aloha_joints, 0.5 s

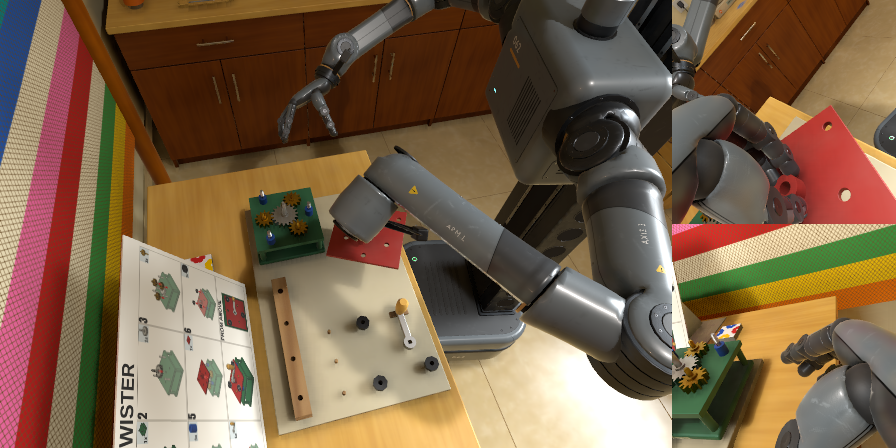R joints 20 70 -41 104 -64 23 -169, 526 -115 116, -9 80 -60, 100 9 -3, 96, tips 17 -13 122, 29 106 123, 6 107 125, -18 107 121. L joints 40 91 -35 129 126 -68 -58, 412 196 176, 0 0 -100, 20 98 0, 14, tips 17 -31 124, 25 -62 125, 6 -62 125, -14 -43 56. Torso joints 632. Base. Camera 508 615 827, -4 -55 -84, -100 4 2
[0.699, 1.583, -0.619, 2.250, 2.196, -1.183, -1.018, 0.15, 0.017, -0.031, 0.124, 0.025, -0.062, 0.125, 0.006, -0.062, 0.125, -0.014, -0.043, 0.056, 0.351, 1.227, -0.724, 1.812, -1.126, 0.405, -2.950, 1.00, 0.017, -0.013, 0.122, 0.029, 0.106, 0.123, 0.006, 0.107, 0.125, -0.018, 0.107, 0.121, 0.632, 0.000, 0.000, 0.000]

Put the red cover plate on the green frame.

[0.736, 1.617, -0.680, 2.309, 2.033, -0.963, -0.638, 0.00, 0.020, -0.052, 0.117, 0.024, -0.051, 0.121, 0.006, -0.051, 0.120, -0.013, -0.043, 0.056, 0.352, 1.230, -0.724, 1.814, -1.126, 0.405, -2.947, 1.00, 0.017, -0.013, 0.122, 0.029, 0.106, 0.124, 0.006, 0.107, 0.125, -0.018, 0.107, 0.121, 0.631, 0.000, 0.000, 0.000]
